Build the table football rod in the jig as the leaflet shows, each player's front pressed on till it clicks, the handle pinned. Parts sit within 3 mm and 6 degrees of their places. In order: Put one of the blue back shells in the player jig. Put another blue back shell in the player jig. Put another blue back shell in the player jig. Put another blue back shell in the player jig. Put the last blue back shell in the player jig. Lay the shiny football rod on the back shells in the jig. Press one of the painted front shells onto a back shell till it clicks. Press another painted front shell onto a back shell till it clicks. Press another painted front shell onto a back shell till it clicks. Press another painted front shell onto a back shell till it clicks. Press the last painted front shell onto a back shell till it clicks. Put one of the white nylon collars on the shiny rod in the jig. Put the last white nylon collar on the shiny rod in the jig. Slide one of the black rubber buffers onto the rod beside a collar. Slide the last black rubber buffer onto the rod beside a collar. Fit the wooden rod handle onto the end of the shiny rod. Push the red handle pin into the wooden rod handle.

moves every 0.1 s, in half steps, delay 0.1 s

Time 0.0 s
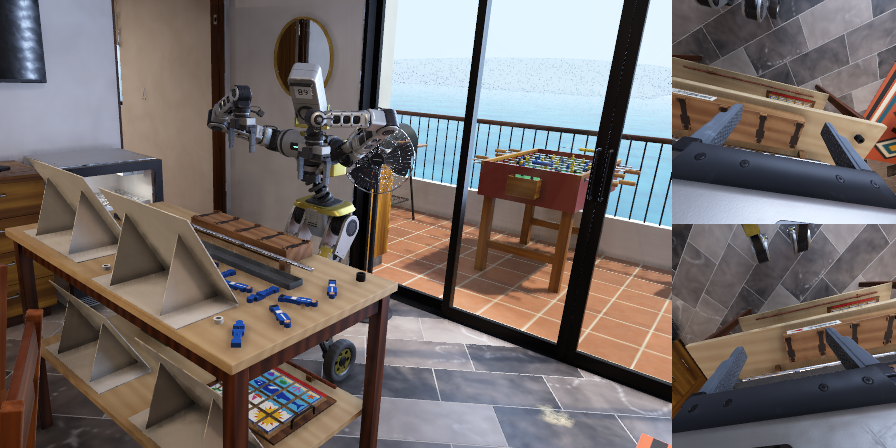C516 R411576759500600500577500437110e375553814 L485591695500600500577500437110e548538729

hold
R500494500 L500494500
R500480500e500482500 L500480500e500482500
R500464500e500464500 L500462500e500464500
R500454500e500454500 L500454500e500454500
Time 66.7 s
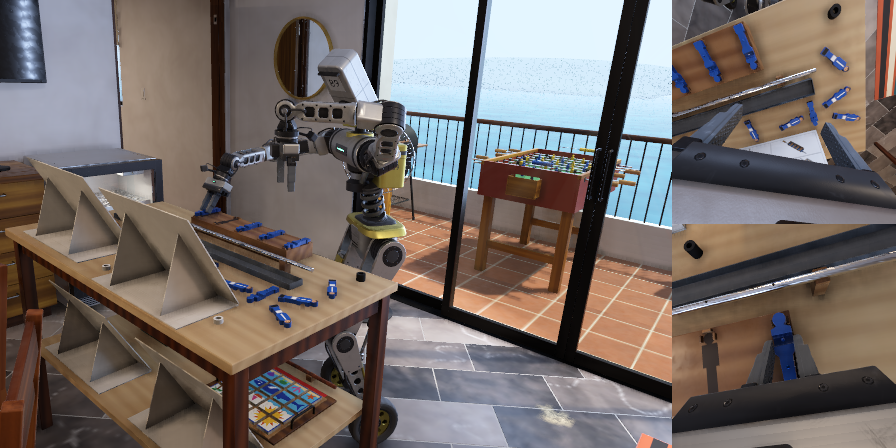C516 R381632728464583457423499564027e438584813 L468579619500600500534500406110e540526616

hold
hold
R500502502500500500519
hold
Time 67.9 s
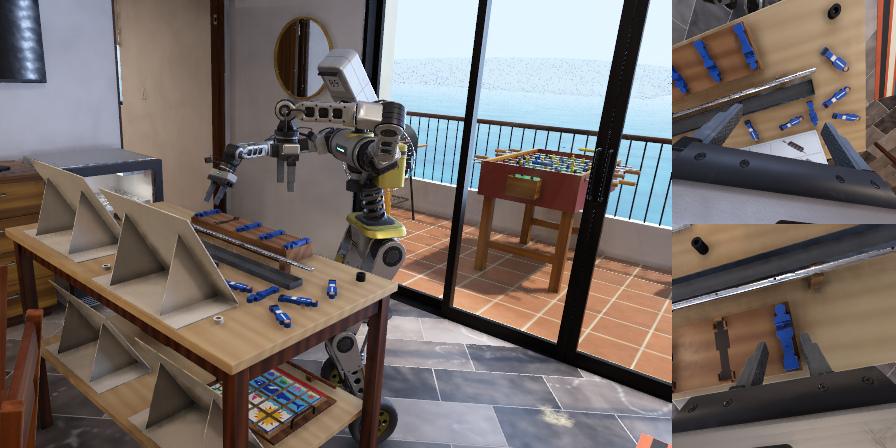C516 R389622737469587463423500564046e441578821 L468579619500600500534500406110e540526616

R583468589519500483500
R585470591521500481500
R585470591521500481500
R583468591521500481500
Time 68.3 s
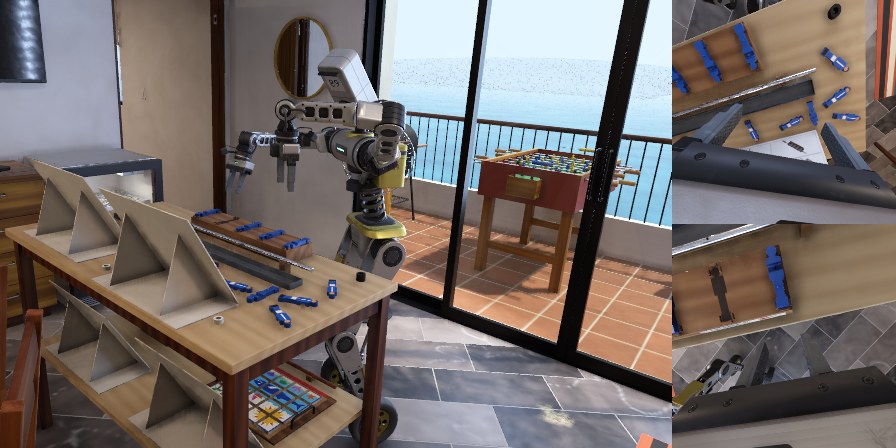C516 R405616754478594474423500564046e447573831 L468579619500600500534500406110e540526616

R585468591521500481500
R585468591521498481500
R583468589521498483500
R579468587521500483500
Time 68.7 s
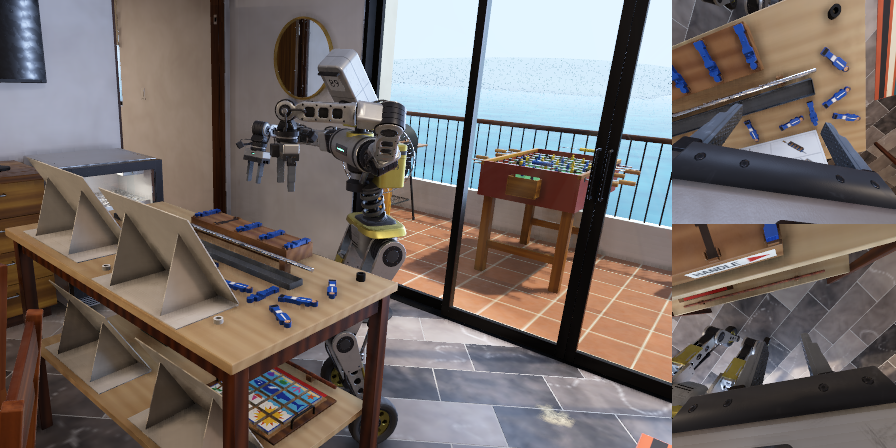C516 R423609773490599488423500563046e458568842 L468579619500600500534500406110e540526616

R568474574517500485500
R551482553513500489500
R530488532508500492500
hold
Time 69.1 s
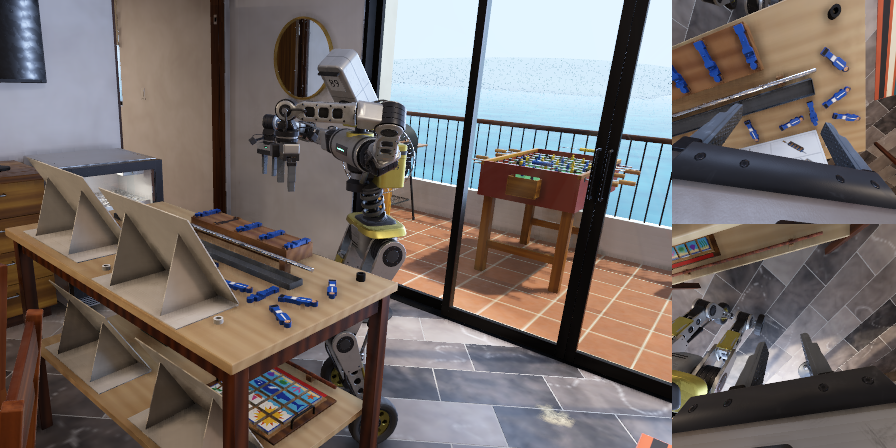C516 R436604787498600499423499563046e469565849 L468579619500600500534500406110e540526616

hold
R500502500
hold
L505508490498496500460
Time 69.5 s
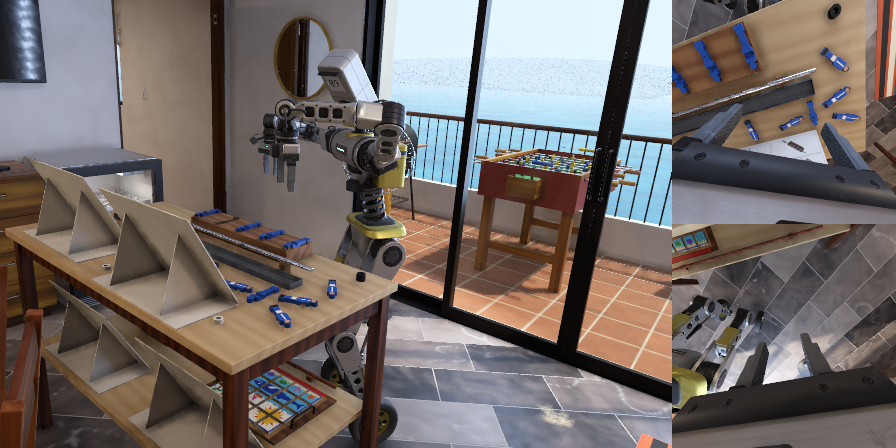C516 R436604788500600500423500563046e470565850 L468579619500600500534500406110e540526616

L515524475496490502460
L527542455494482504460
L538558438492474506469
L544568428492470506500
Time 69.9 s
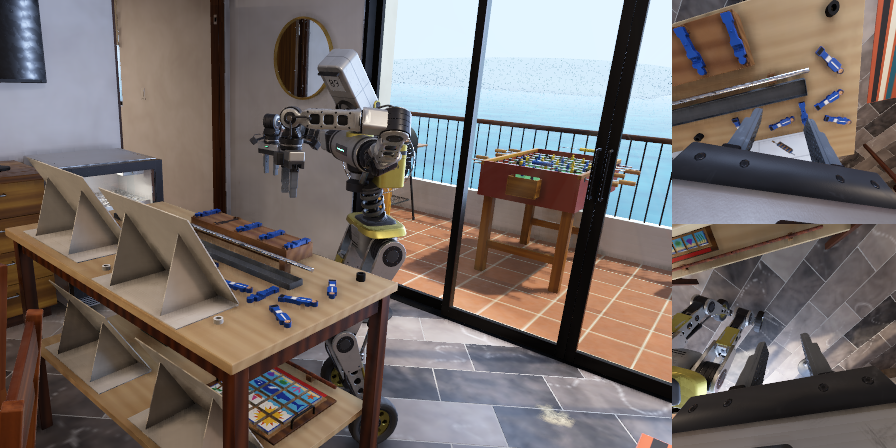C516 R436604788500600500423500563046e470565850 L472585612498600496543497410044e544529614

L546572425492468506500
L547572423490468507500
L547572423490468507500
L549572423490468507500
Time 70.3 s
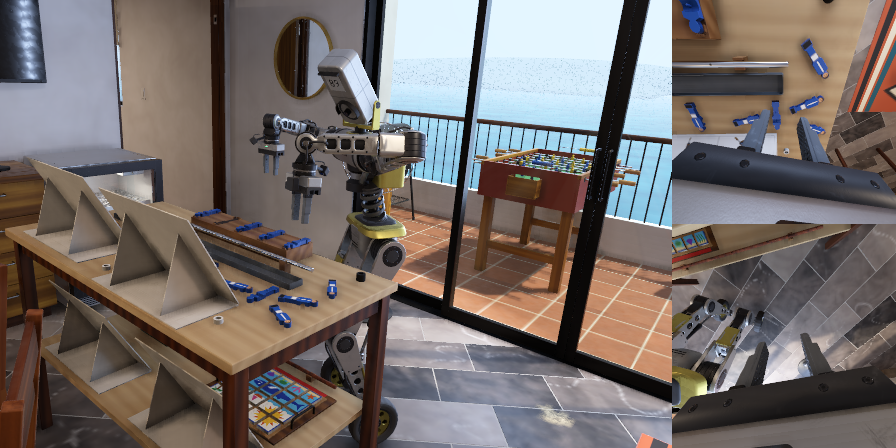C516 R436604788500600500423500563046e470565850 L482601595495599489563495423039e556544609

L547570423489468509500
L544572424491468510500e529674510
L544574424491468510500e523636523
L550572425491468510500
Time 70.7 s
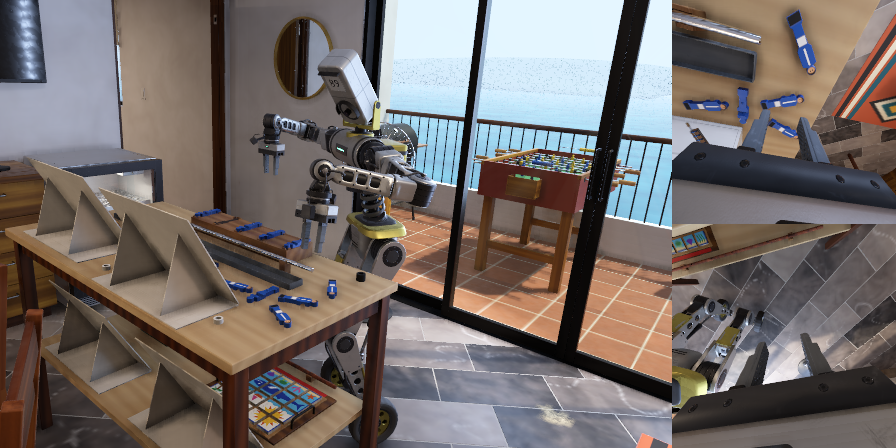C516 R436604787500600500423500563046e470565850 L492616579491598482580496440039e564574608

L548566427491468510500
L540556436492474508500
L529538454494482506500
L518522473496490504500
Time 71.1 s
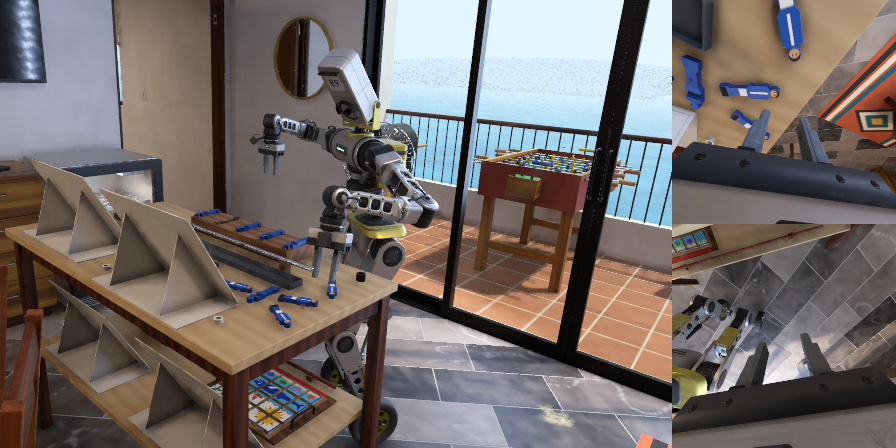C516 R436604787500600500423500563046e470565850 L500629565489596474591499458039e568590614

hold
hold
hold
B500500495
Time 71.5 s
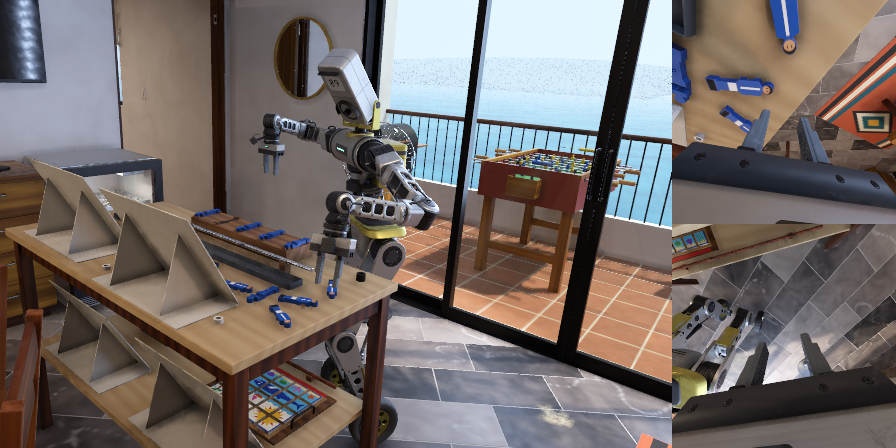C516 R436604788500600500423500563046e470565850 L502631563488596473592500461039e569592615

B501500482
R500500502 B502500464
L498500500 B503500448
R500500502 L496500502 B503500440
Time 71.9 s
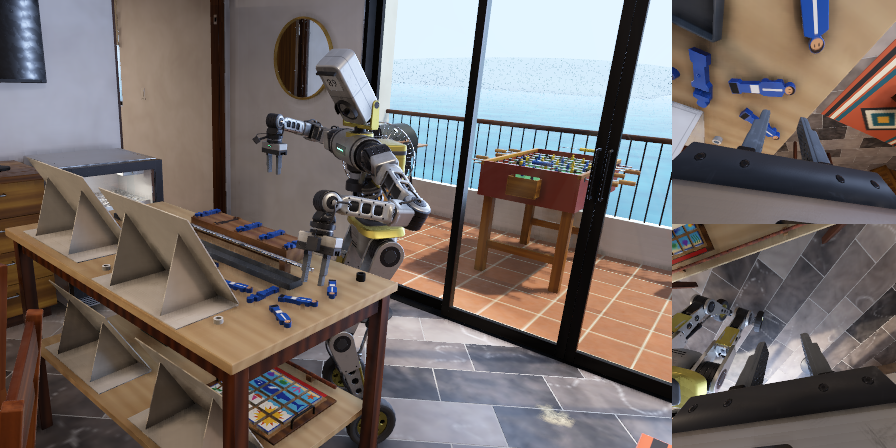C516 R440604794500600500427500569046e476565853 L489631566487596474589500454039e562592613

B502500441
B502500449
B502500463
L502500498 B501500482
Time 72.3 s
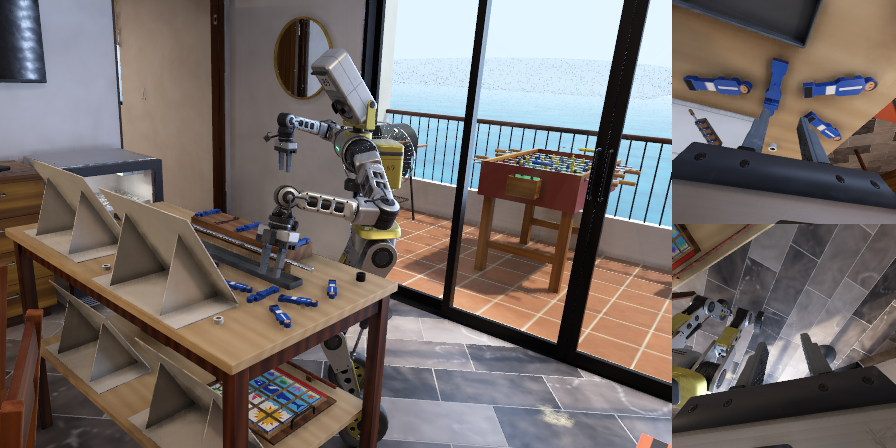C516 R451604810500600500441500580046e499564862 L459631576482596476579500439039e536592610

hold
R500500498 L504500498
hold
hold
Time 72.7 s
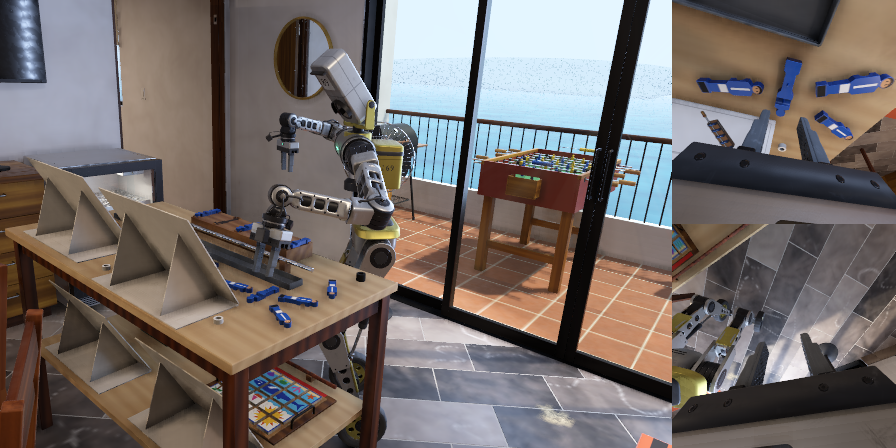C516 R451604810500600500441500581046e499565862 L458631576482596477579500439039e536592610

hold
hold
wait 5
L500518502
L500538502
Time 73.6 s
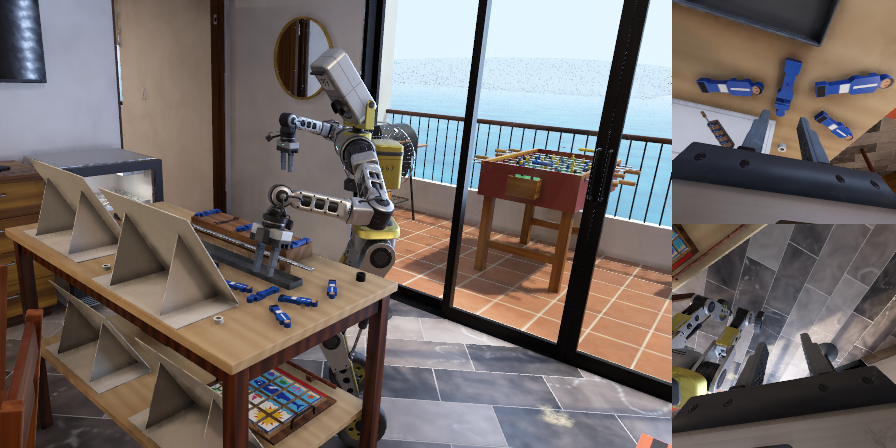C516 R451604810500600500441500581046e499565862 L458632577482596477579500439039e536593610

L500554502
L498558502
L498552502
L498538502
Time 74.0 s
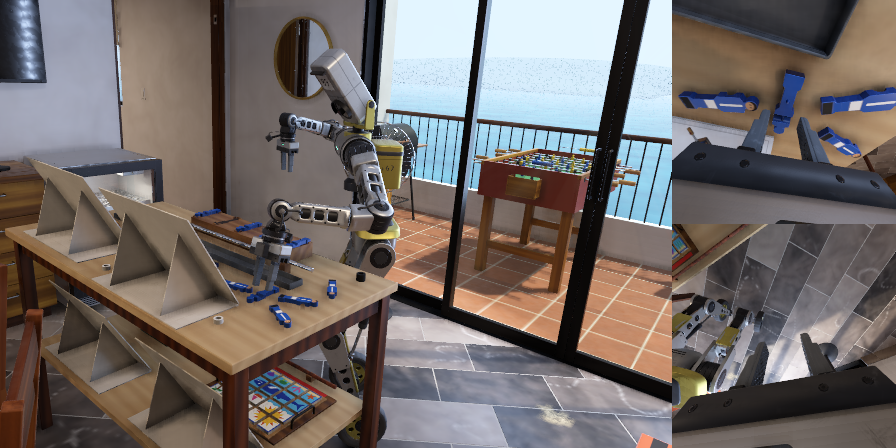C516 R451604810500600500441500581046e499565862 L458643577482596477579500439039e536596611

L500520500
hold
L500500500
hold
L500500500500500500461
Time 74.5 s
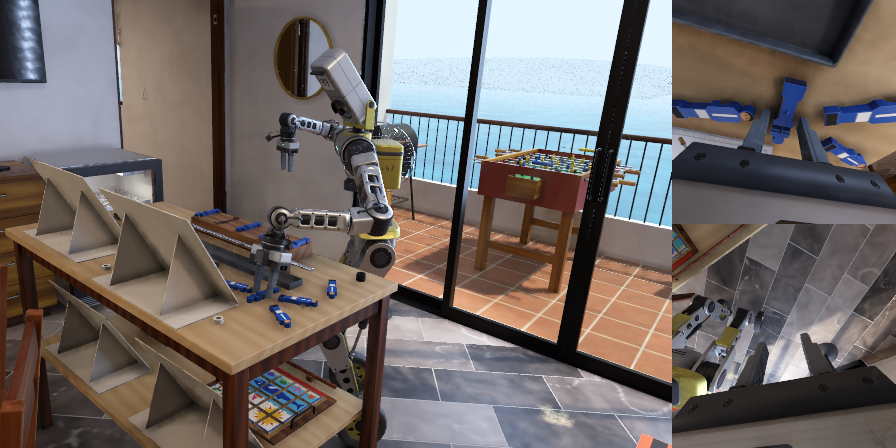C516 R451604810500600500441500581046e499565862 L458647577482596477579500439039e536598612

hold
hold
hold
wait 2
L498474504
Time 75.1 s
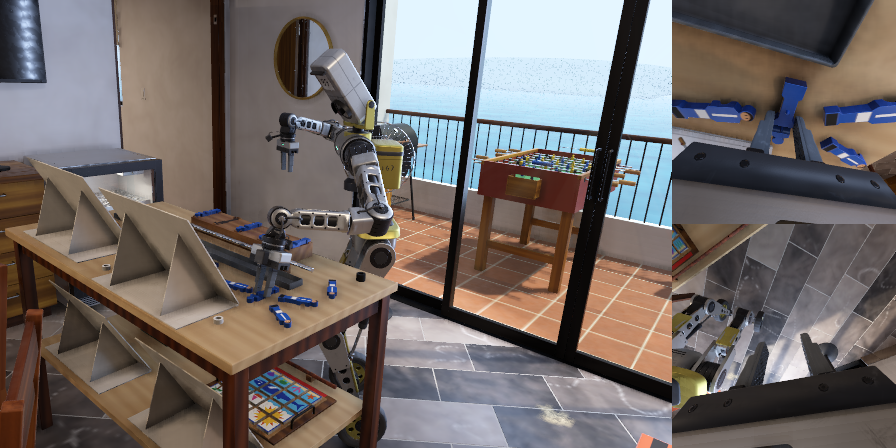C516 R451604810500600500441500581046e499565862 L458647577482596477579500439027e536598612

L495446512
L490424535500504500500
L482422563500506500500
L473438587500506500500e485474487
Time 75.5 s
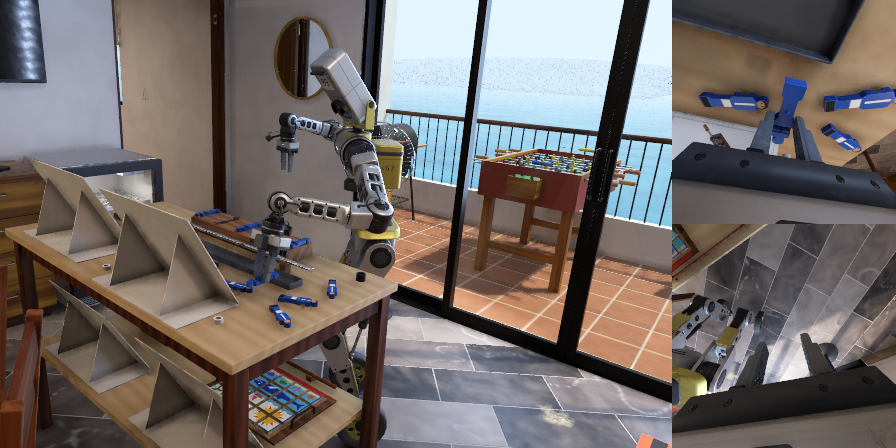C516 R451604810500600500441500581046e499565862 L456635582481595477578500437027e536595611

L468460602502506500500
L466480610502506500500
L465494614502506500500
L465500616500506500500
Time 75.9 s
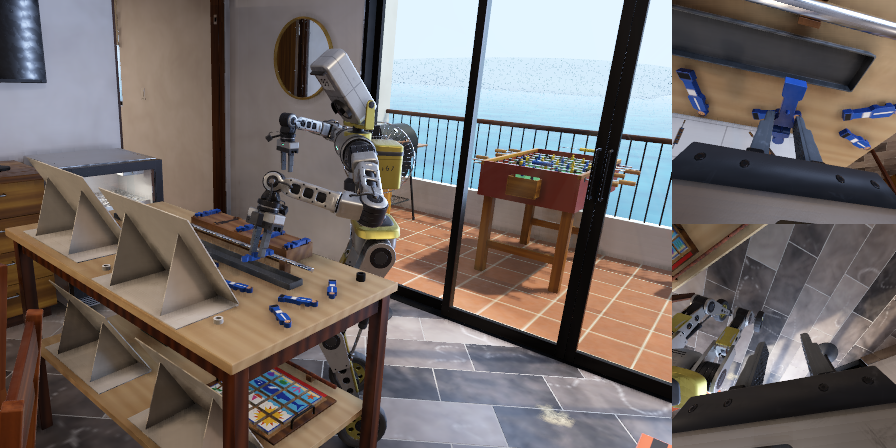C516 R451604810500600500441500581046e499565862 L449627604480595477575500434027e531590609

L463500616502506500500e433534514
L461500616502506500500e422550526
L461502616502506500500e419530523
L463500616500506500500e417506519
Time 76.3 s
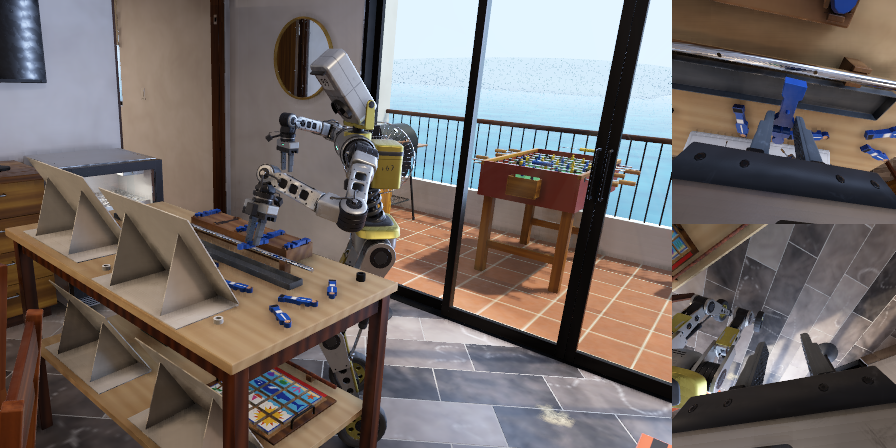C516 R451604810500600500441500581046e499564862 L441627632480596479572500431027e513596612

L465500616500506500500e413498523
L465500614502506500500e410492529
L465500614502506500500e408486535
L465500614502506500500e408478541
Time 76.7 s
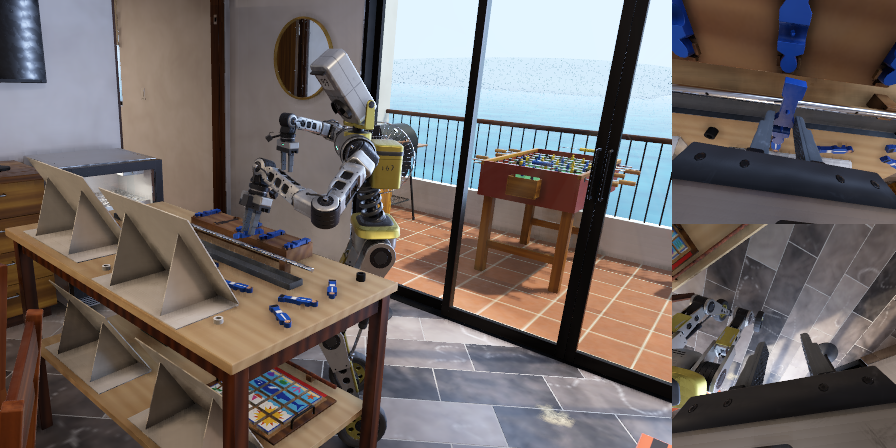C516 R451604810500600500441500581046e499565862 L434627654479596479569500428027e498595616

L465500616502508500500e407468547
L465500616500508500500e409460553
L465500614500506500500e412460565
L465500614502506500500e420464574
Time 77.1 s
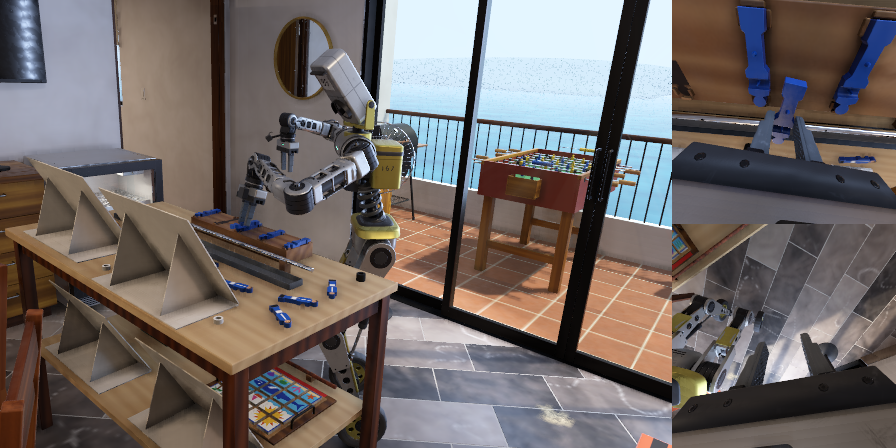C516 R451604810500600500441500581046e499565862 L427627679478595480566499425027e478589627

L465500614502506500500e429480586
L465500614500506500500e438494597
L465500614500506502500e448500603
L465500614502506502500e458498604
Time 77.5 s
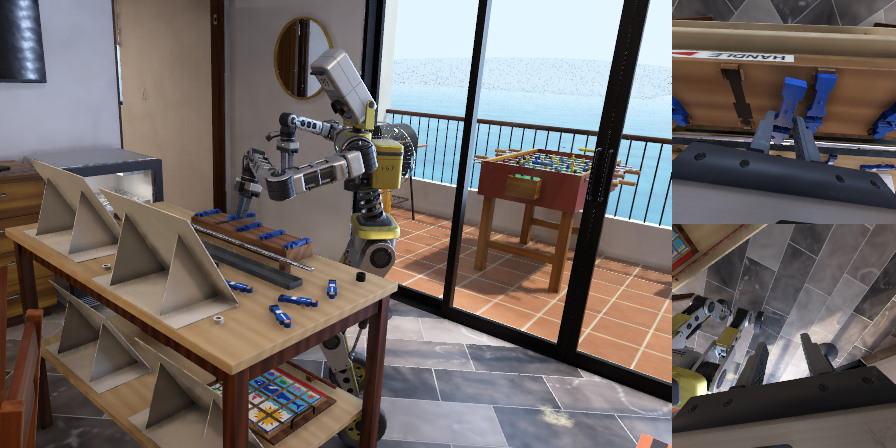C516 R451604810500600500441500581046e499565862 L418627706477595481562499422027e459584651

L465500614502506500500e466494606
L466500610500508500500e474488607
L468500602500508502500
L475500579
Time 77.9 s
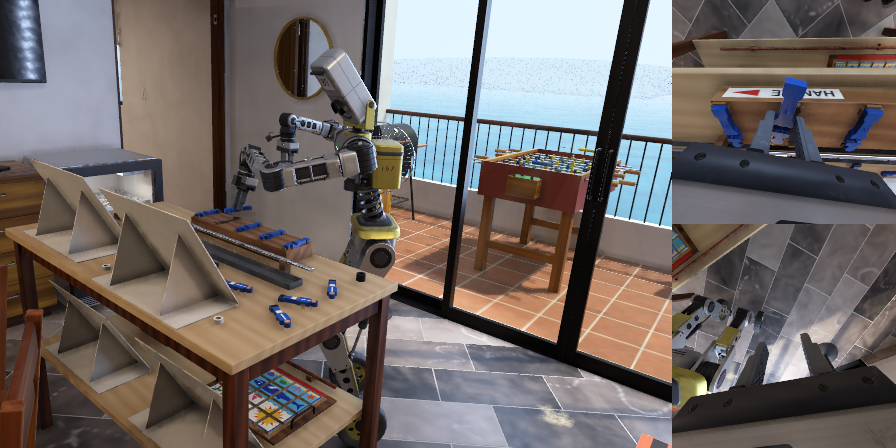C516 R451604810500600500441500581046e499565862 L411627730476595482559499419027e454582674

L485500551
L491500524502502500500
hold
hold
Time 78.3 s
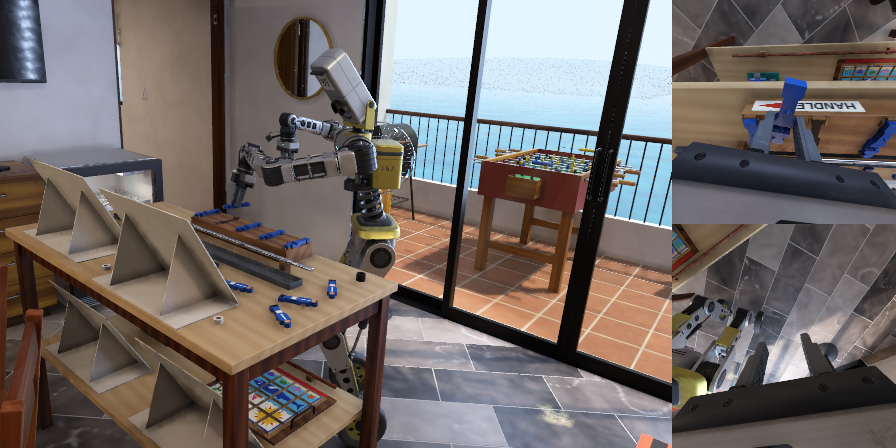C516 R451604810500600500441500581046e499565862 L409627737476595483558500418027e453581681

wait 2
B500500501
B500500511
B500500527
R498500498 L500500498 B500500545
